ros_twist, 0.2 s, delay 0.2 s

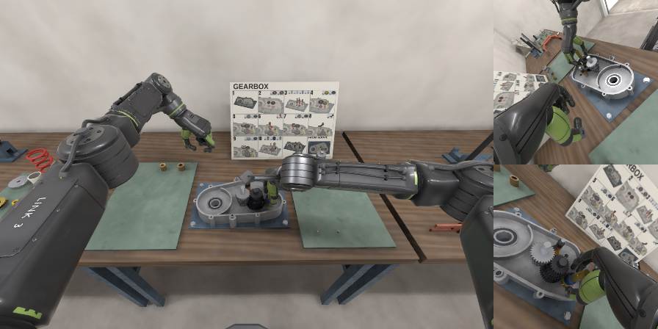R 483 -74 58, -4 3 -100, 100 8 -4, 36, tips 16 22 124, 24 73 126, 7 72 125, -10 41 60, -22 40 55. L 615 152 126, 0 0 -100, 22 97 0, 13, tips 18 -27 106, 17 -67 108, 7 -44 74, -10 -40 66, -22 -39 60. Base. Head 0 43. Camera 107 0 544, 73 0 -68, 0 -100 0

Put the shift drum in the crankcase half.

right_twist: {linear: {x: 0.001, y: -0.001, z: 0.021}, angular: {x: 0.00, y: 0.00, z: 0.00}}
right_gripper: {position: 0.036}
right_thumb: {thumb_x: 0.000, thumb_y: 0.000, thumb_z: 0.000}
right_index: {index_x: 0.000, index_y: 0.000, index_z: 0.000}
right_middle: {middle_x: 0.000, middle_y: 0.000, middle_z: 0.000}
right_ring: {ring_x: 0.000, ring_y: -0.001, ring_z: 0.007}
right_little: {little_x: -0.001, little_y: 0.000, little_z: 0.005}
left_twist: {linear: {x: 0.000, y: 0.000, z: 0.000}, angular: {x: 0.00, y: 0.00, z: 0.00}}
left_gripper: {position: 0.013}
left_thumb: {thumb_x: 0.000, thumb_y: 0.000, thumb_z: 0.000}
left_index: {index_x: 0.000, index_y: 0.000, index_z: 0.000}
left_middle: {middle_x: 0.000, middle_y: 0.000, middle_z: 0.000}
left_ring: {ring_x: 0.000, ring_y: 0.000, ring_z: 0.000}
left_little: {little_x: 0.000, little_y: 0.000, little_z: 0.000}
cmd_vel: {linear: {x: 0.000, y: 0.000}, angular: {z: 0.00}}
head: {pan: 0.00, tilt: 0.00}
